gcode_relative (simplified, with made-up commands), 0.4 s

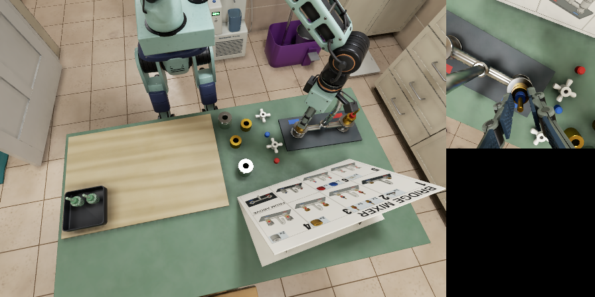R 481 395 983, 1 0 -100, 67 -75 0, 26. Base. Camera 804 48 1639, -39 8 -92, 20 98 1

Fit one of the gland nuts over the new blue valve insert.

G91 G1 X-0.1 Y-0.1 Z13.8 A0.0 B0.0 C0.0 S29.6
